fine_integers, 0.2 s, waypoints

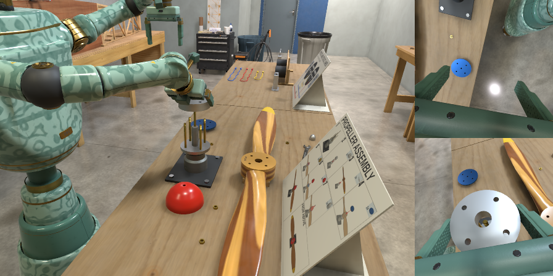R 562 118 1122, 4 77 -64, 100 -5 0, 103. L 391 321 1270, 0 0 -100, -100 0 0, 110. Base. Camera 822 -746 1433, -22 87 -44, 97 24 0
56206,11754,112193,-17477,-16688,-8166,10337,39109,32066,127015,22205,-22222,74,11000,0,0,0

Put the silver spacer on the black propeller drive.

56151,11667,109343,-17475,-16677,-8184,9331,39068,32065,127024,22208,-22220,77,11000,0,0,-1
